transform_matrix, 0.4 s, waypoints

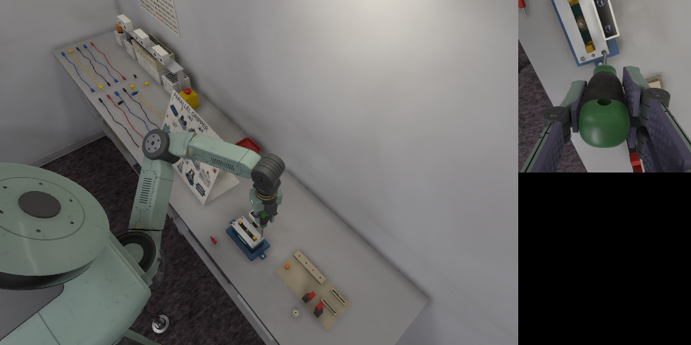R 589 -145 243, 0 0 -100, 91 -41 0, 31. Base. Camera 232 -424 1094, 45 39 -81, 68 -73 3
matrix: 0.412 0.911 -0.001 0.589 0.911 -0.412 0.002 -0.145 0.001 -0.002 -1.000 0.243; gripper: 0.031
base: 0.000 0.000 0.000

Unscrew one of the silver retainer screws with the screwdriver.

matrix: 0.962 0.273 -0.001 0.590 0.273 -0.962 0.003 -0.146 0.000 -0.004 -1.000 0.242; gripper: 0.000
